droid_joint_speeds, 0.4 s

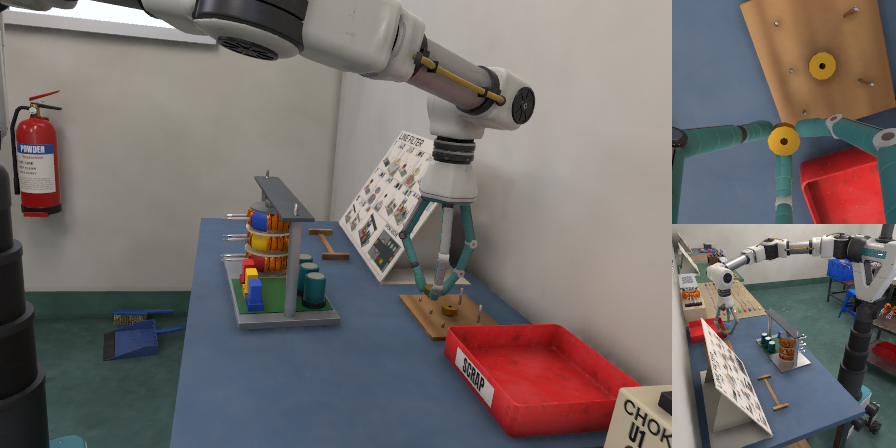R joints 84 54 -97 61 -88 77 -106, 620 -418 75, 0 0 -100, 40 -92 0, 22, tips 0 -17 198, 15 9 199, -15 9 199. Torso joints 413. Base. Camera 97 -971 373, 50 82 -27, 86 -50 9

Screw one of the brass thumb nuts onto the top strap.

[0.22, 0.35, 0.07, 0.80, -0.06, 0.27, -0.69, 0.96, 0.000, 0.008, -0.003, -0.008, -0.006, -0.004, 0.010, -0.005, -0.003, 0.000, 0.000, 0.000, 0.000]
